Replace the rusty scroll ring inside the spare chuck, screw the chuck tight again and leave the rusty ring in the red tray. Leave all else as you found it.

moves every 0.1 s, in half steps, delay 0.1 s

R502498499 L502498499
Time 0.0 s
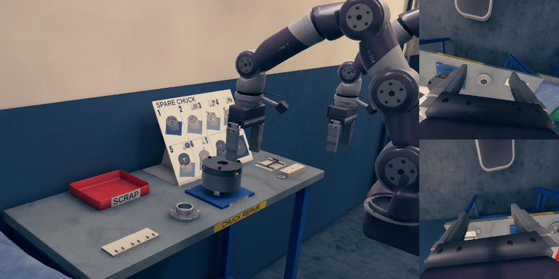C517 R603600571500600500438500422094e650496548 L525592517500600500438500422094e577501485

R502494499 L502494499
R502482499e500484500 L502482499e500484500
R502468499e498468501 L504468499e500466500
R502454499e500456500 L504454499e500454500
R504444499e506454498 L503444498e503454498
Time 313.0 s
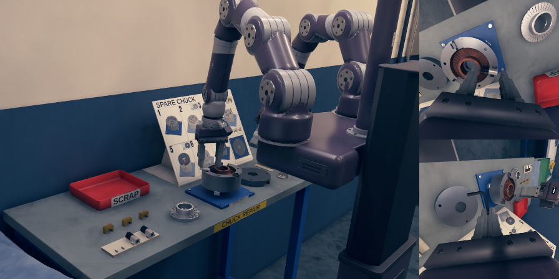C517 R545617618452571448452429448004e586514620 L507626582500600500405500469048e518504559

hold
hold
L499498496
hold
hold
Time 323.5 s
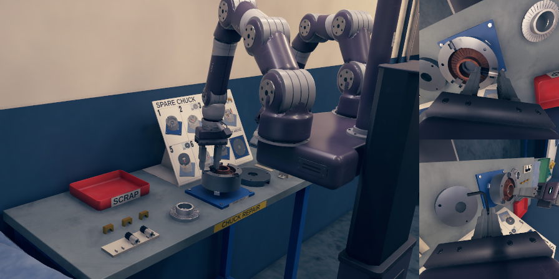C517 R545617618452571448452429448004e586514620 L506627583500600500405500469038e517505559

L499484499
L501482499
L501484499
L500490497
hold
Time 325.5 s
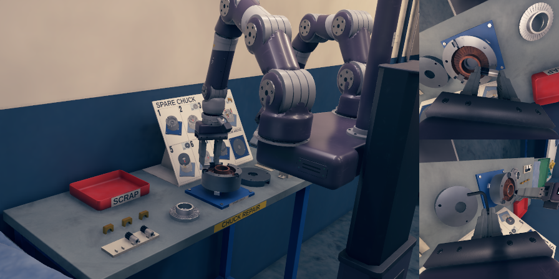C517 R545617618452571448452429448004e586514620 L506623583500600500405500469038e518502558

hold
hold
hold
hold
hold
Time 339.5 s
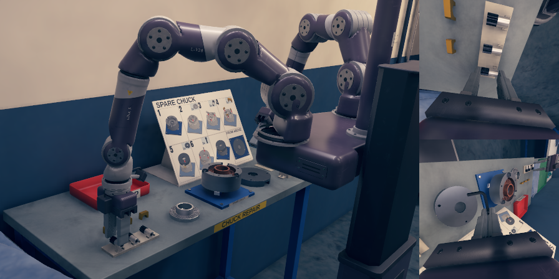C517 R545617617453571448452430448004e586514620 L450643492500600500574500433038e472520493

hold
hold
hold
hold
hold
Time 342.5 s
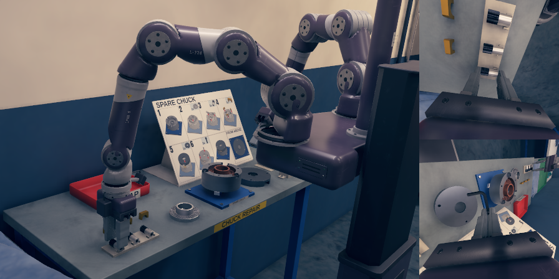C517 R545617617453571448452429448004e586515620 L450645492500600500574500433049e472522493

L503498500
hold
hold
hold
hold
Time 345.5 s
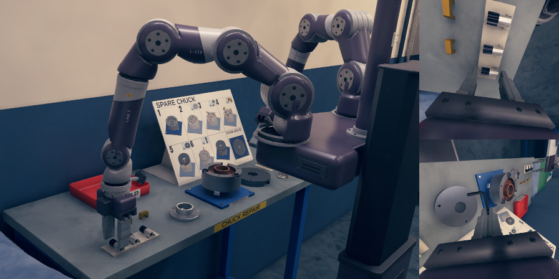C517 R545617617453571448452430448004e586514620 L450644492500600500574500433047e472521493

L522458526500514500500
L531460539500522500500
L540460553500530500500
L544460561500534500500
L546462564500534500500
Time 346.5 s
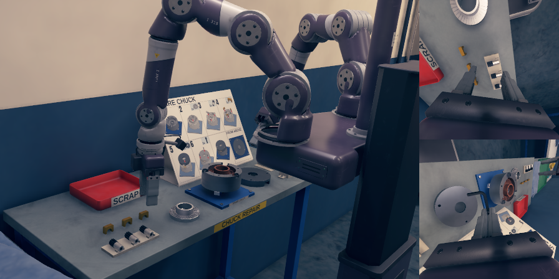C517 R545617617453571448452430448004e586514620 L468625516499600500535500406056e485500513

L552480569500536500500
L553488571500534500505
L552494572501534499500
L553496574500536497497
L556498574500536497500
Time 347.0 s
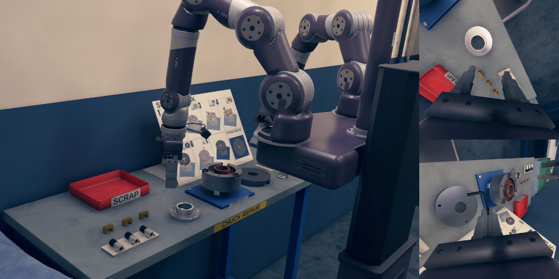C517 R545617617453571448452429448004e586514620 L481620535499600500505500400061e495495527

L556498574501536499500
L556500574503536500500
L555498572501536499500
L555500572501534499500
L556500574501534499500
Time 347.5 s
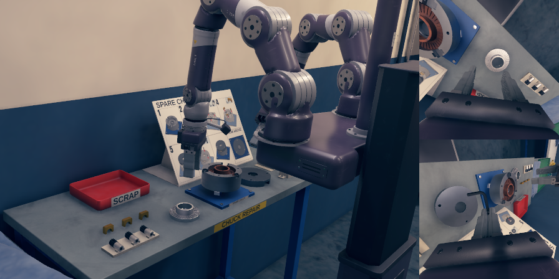C517 R545617618453571448452429448004e586514620 L495620554500600499472499404058e506495541

L555500575501534499500
L553502576501534499500
L553506576501532499500
L553510574501528499500
L548512568501524499500
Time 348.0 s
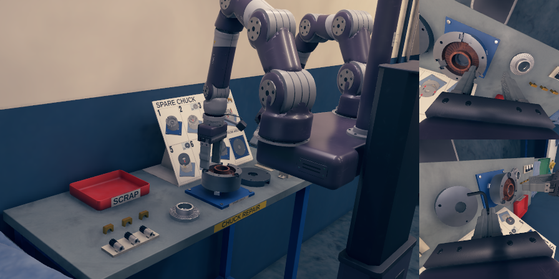C517 R545617618453571448452429448004e586514620 L508621573500600499445499416058e519498553

L541514558501520499500
L529516539501514499500
L518516522503508500500
L508512509
L501508501
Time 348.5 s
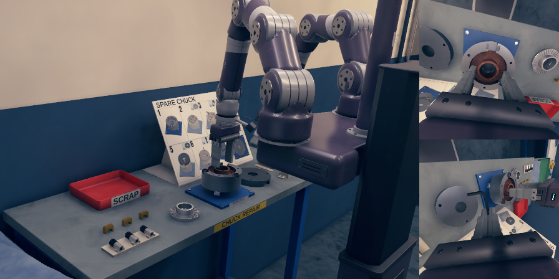C517 R545617618452571448452429448004e586514620 L517625586500600499433499426058e526503560

L500504497501500499500
hold
hold
hold
hold
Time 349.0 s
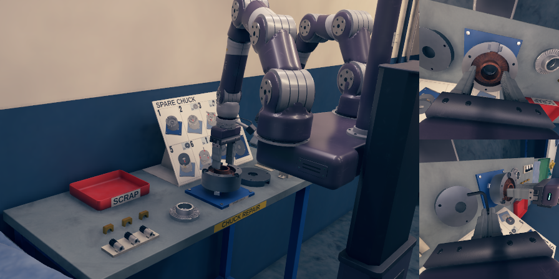C517 R545617618452571448452429448004e586514620 L518626586500600500433500426058e526504561

hold
hold
L497500497
hold
L499498496
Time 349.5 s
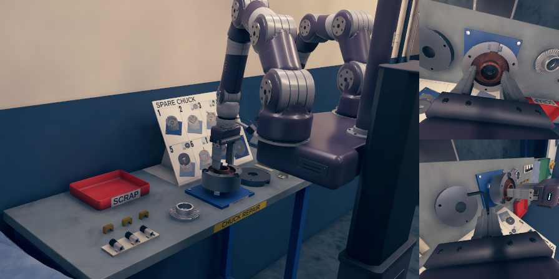C517 R545617618452571448452429448004e586514620 L518626586500600500433500426058e526504561

hold
hold
hold
hold
hold
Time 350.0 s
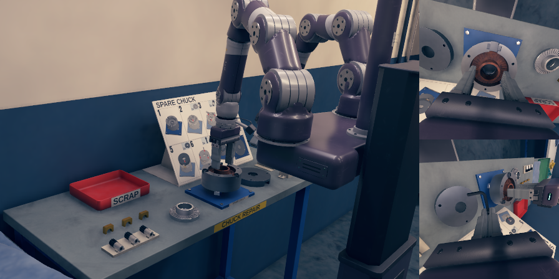C517 R545617618452571448452429448004e586514620 L517626586500600500433500426058e525504561

hold
hold
hold
hold
hold
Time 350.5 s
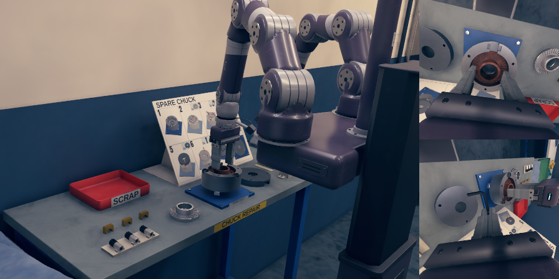C517 R545617618452571448452429448004e586514620 L517626586500600500433500426058e525504561

hold
hold
hold
hold
hold
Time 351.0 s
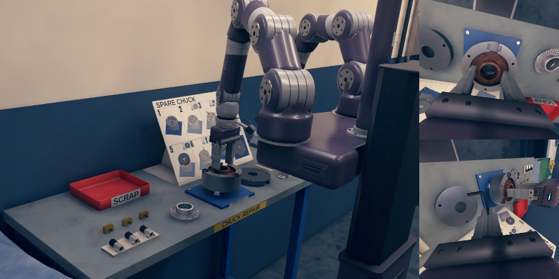C517 R545617618452571448452429448004e586514620 L517626586500600500433500426058e525504561

hold
hold
hold
hold
hold
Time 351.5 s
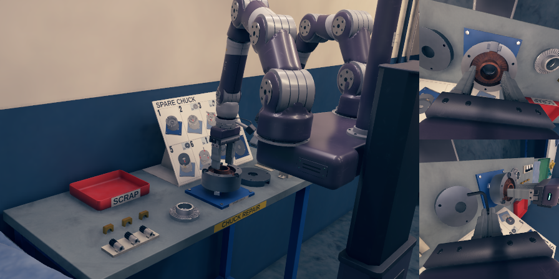C517 R545617618452571448452429448004e586514620 L517626586500600500433500426058e525504561

hold
hold
hold
hold
hold
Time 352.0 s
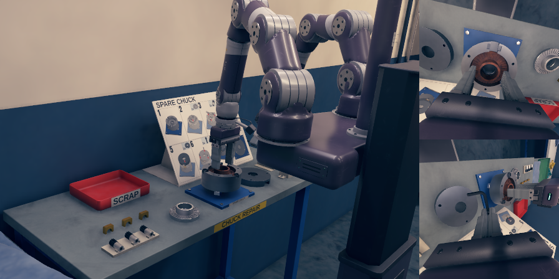C517 R545617618452571448452429448004e586514620 L517626586500600500433500426058e525504561

hold
hold
hold
hold
hold
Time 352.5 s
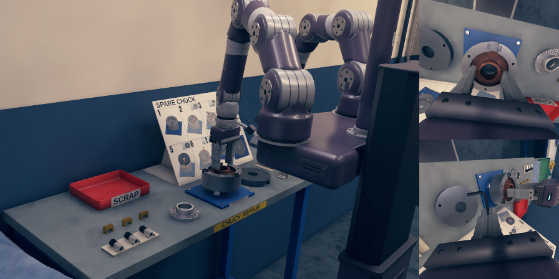C517 R545617618452571448452429448004e586514620 L517626586500600500433500426058e525504561

hold
hold
hold
hold
hold
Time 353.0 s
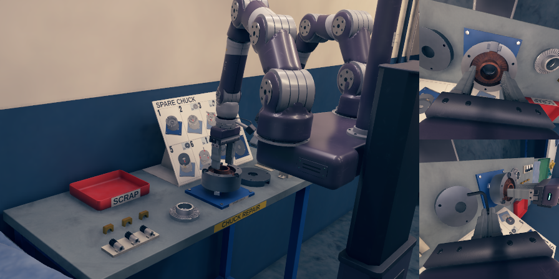C517 R545617618452571448452429448004e586514620 L517626586500600500433500426058e525504561

hold
hold
hold
hold
hold
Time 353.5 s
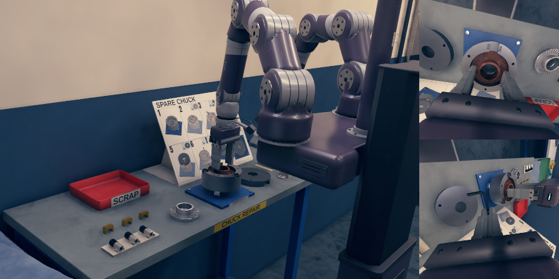C517 R545617618452571448452429448004e586514620 L517626586500600500433500426058e525504561

hold
hold
hold
hold
hold
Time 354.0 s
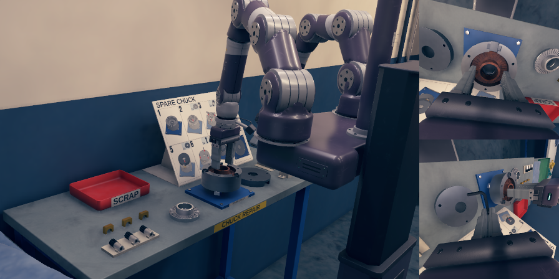C517 R545617618452571448452429448004e586514620 L517626586500600500433500426058e525504561

hold
hold
hold
hold
hold
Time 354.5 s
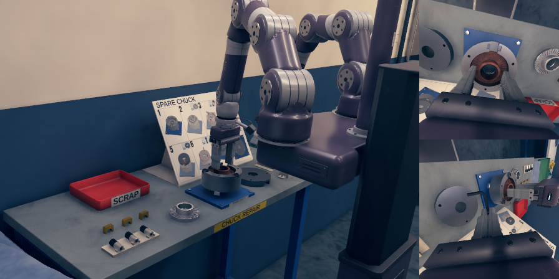C517 R545617618452571448452429448004e586514620 L517626586500600500433500426058e525504561

hold
hold
hold
hold
hold
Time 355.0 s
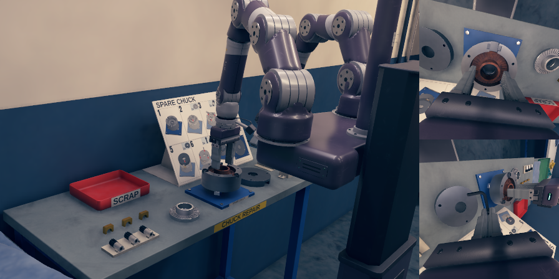C517 R545617618452571448452429448004e586514620 L517626586500600500433500426058e525504561

hold
hold
hold
hold
hold
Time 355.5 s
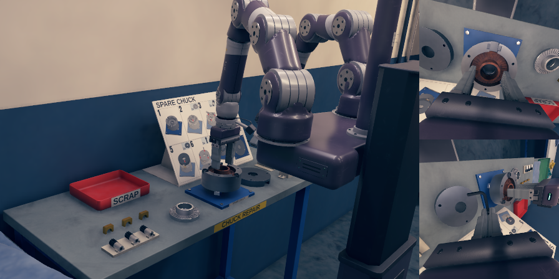C517 R545617618452571448452429448004e586514620 L517626586500600500433500426058e525504561

hold
hold
hold
hold
hold
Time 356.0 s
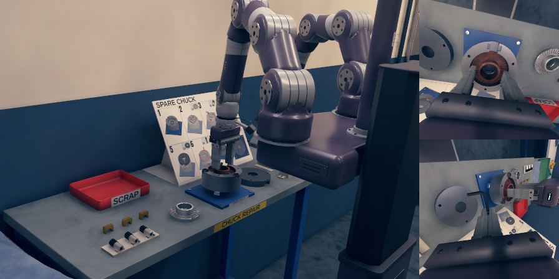C517 R545617618452571448452429448004e586514620 L517626586500600500433500426058e525504561

hold
hold
hold
hold
hold
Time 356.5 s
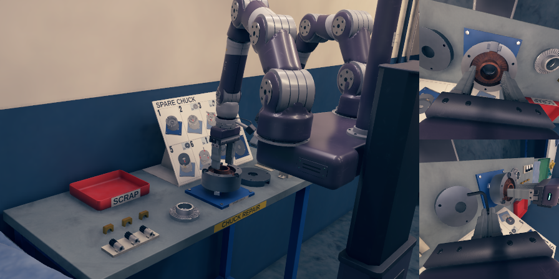C517 R545617618452571448452429448004e586514620 L517626586500600500433500426058e525504561

hold
hold
hold
hold
hold
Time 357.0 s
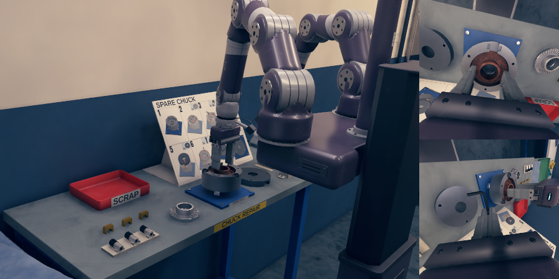C517 R545617618452571448452429448004e586514620 L517626586500600500433500426058e525504561

hold
L500504497
L500508497
L499508499
L497506497
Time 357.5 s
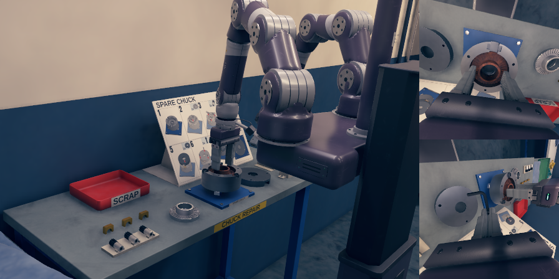C517 R545617618452571448452429448004e586514620 L517627586500600500433500426058e525505561

L499508496
L499508496
L500508497
L501508499
L501506499
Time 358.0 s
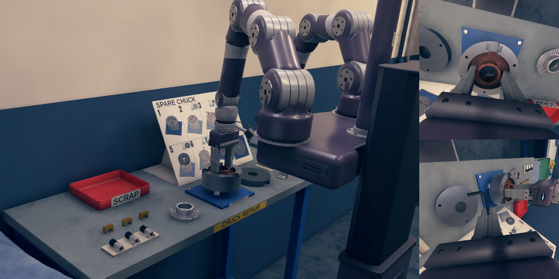C517 R545617618452571448452429448004e586514620 L517630586500600500433500426058e525507562

L500506497
hold
hold
hold
L500498497500500500460
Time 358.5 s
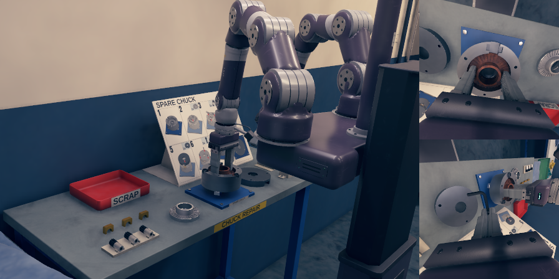C517 R545617618452571448452429448004e586514620 L517631586500600500433500426058e525508563

L500498497500500500460
L499498499500500500460
L497498497500500500490
L499498499500500500490
L499498499500500500490
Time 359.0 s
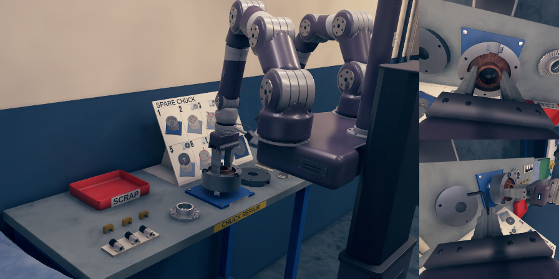C517 R545617618452571448452429448004e586514620 L517631586500600500433500426051e525508563

hold
hold
hold
hold
L500496497
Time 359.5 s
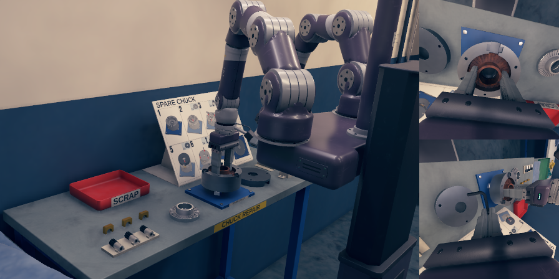C517 R545617618452571448452429448004e586514620 L517631586500600499433500426051e525508563

L500494497
L500490497
L500488497
L500486497
L500488497
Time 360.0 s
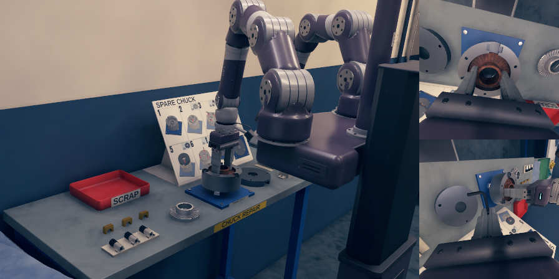C517 R545617618452571448452429448004e586514620 L517630586500600499433500426051e525508563

hold
L500490497
hold
hold
L499492496
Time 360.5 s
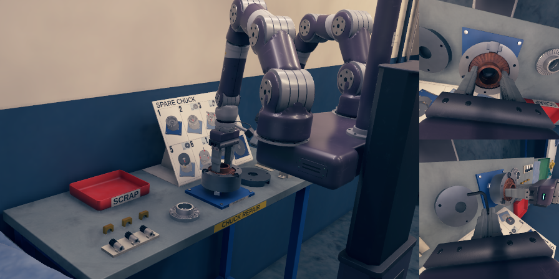C517 R545617618452571448452429448004e586514620 L517629586500600500433500426051e525506562

L499488496
L499484496
L499484496
L500484497
L500484497
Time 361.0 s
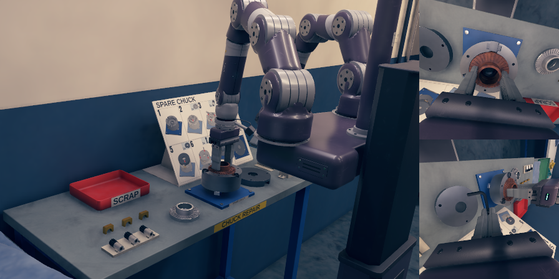C517 R545617618452571448452429448004e586514620 L517627586500600500433500426051e525505561

L500484497
L500482497
L500480497
L500476497
L501476499
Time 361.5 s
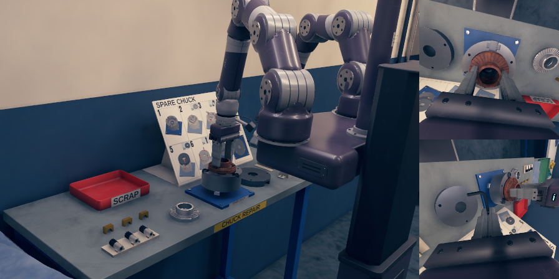C517 R545617618452571448452429448004e586514620 L517624586500600499433500426051e526502560

L503480497
L503486497
hold
hold
hold
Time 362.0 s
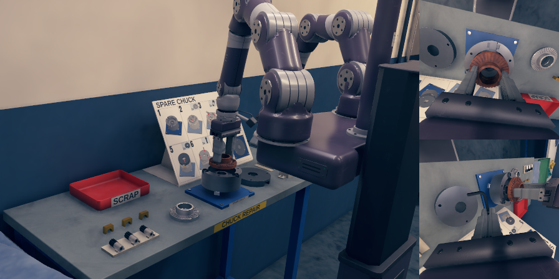C517 R545617618452571448452429448004e586514620 L517621586500600500433500426051e526500558

hold
hold
hold
hold
hold
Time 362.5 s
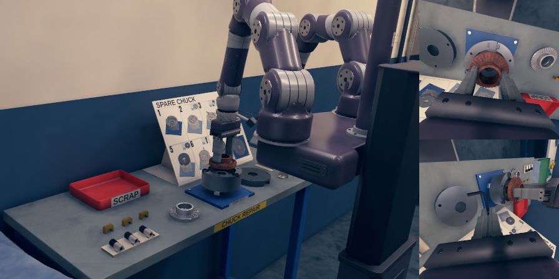C517 R545617618452571448452429448004e586514620 L517621586500600499433500426051e526500558

hold
hold
hold
hold
hold
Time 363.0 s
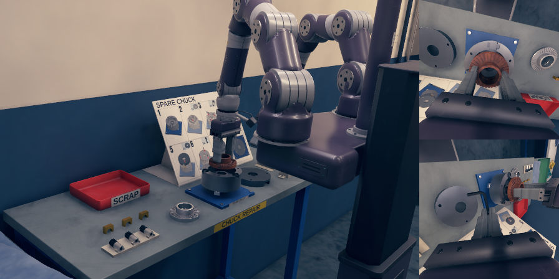C517 R545617618452571448452429448004e586514620 L517621586500600499433500426051e526500558

hold
hold
hold
hold
hold
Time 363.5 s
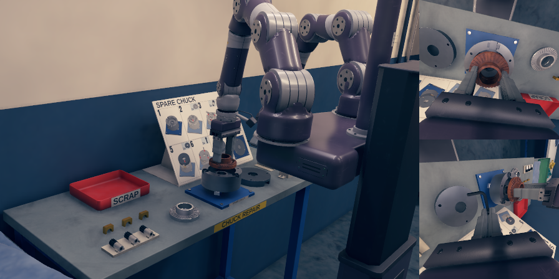C517 R545617618452571448452429448004e586514620 L517621586500600499433500426051e526500558

hold
hold
hold
hold
hold
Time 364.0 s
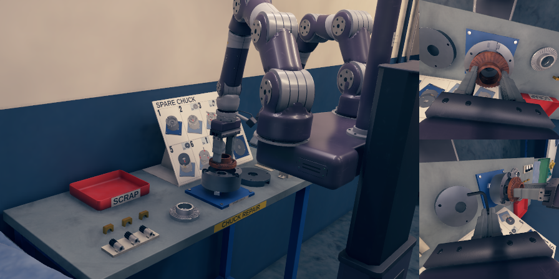C517 R545617618452571448452429448004e586514620 L517621586500600499433500426051e526500558

hold
hold
hold
hold
hold
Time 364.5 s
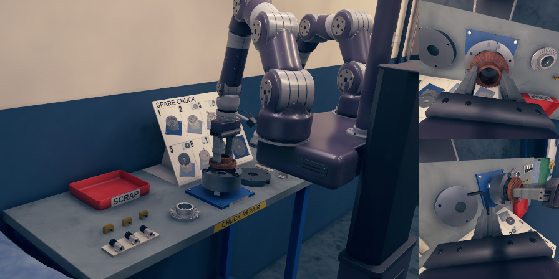C517 R545617618452571448452429448004e586514620 L517621586500600499433500426051e526500558

hold
hold
hold
hold
hold
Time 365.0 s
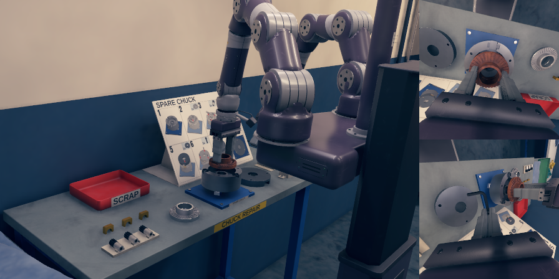C517 R545617618452571448452429448004e586514620 L517621586500600499433500426051e526500558

hold
hold
hold
hold
hold
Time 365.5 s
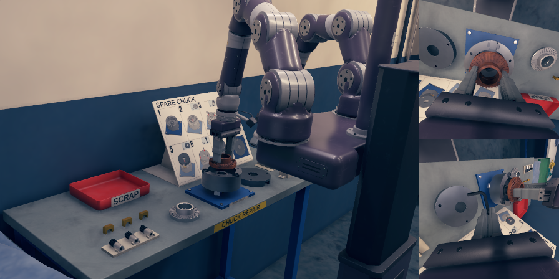C517 R545617618452571448452429448004e586514620 L517621586500600499433500426051e526500558

hold
hold
hold
L490494490
L479492478
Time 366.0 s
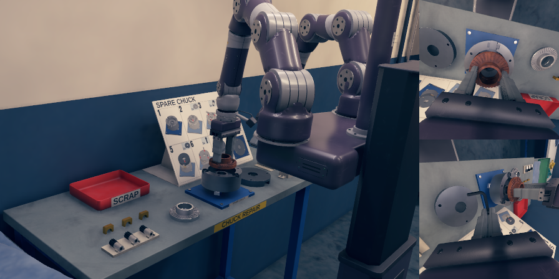C517 R545617618452571448452429448004e586514620 L517621586500600499433500426051e526500558

L463490461
L449488449
L438488443
L434490444
L428494456
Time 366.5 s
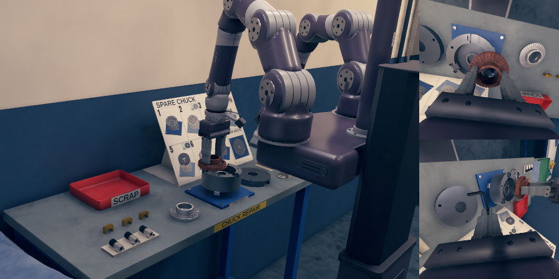C517 R545617618452571448452429448004e586514620 L507619577500600500433500426051e519497553

L422496467
L413500478
L410500483
L411502488
L413504489
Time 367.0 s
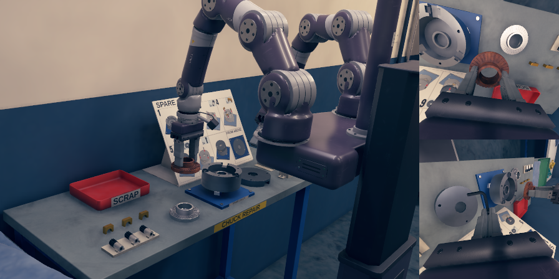C517 R545617618452571448452429448004e586514620 L486620569501600499433500426051e505499546

L410506489
L410506489
L410506492
L411506493
L414510502
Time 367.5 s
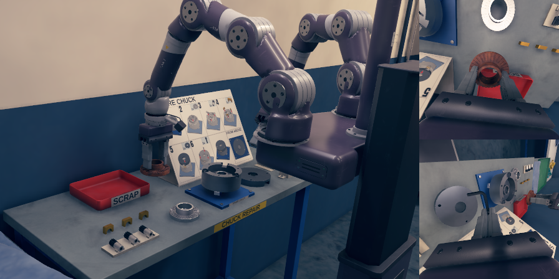C517 R545617618452571448452429448004e586514620 L462623567501600499433500426051e493507542

L416514510
L420522518
L424528519
L434532518
L450534514
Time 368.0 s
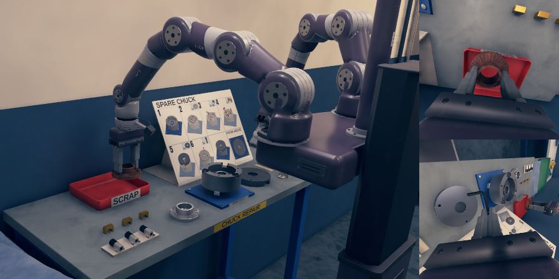C517 R545617618452571448452430448004e586514620 L441629569501600499433500426051e482523541

L470534509
L487532504
L497528500
L501524499
L503520497
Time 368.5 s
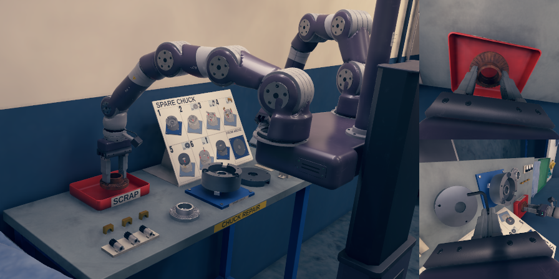C517 R545617617453571448452430448004e586514620 L433639572500600499433500426051e479537542

L504514499
L503506500
L503500500
hold
hold
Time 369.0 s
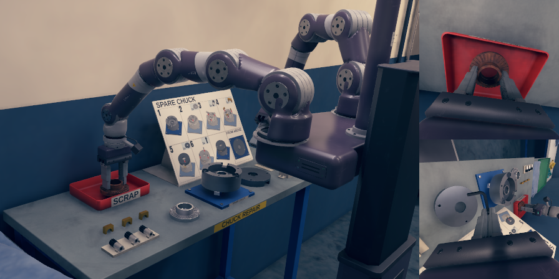C517 R545617617453571448452429448004e586514620 L433643572500600500433500426051e479541542

hold
hold
hold
hold
hold
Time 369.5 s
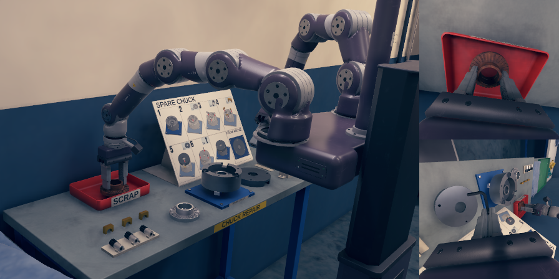C517 R545617617453571448452429448004e586514620 L433643572500600500433500426051e479541542

L504494499
hold
hold
hold
hold
